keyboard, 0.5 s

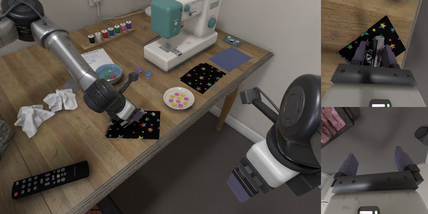R 178 322 136, 2 100 6, 90 -4 44, 94. L -87 530 452, 41 83 38, 68 0 -73, 43. Base. Camera 590, 1 74 67, 100 -2 0

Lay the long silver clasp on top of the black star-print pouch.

L> f26 x6
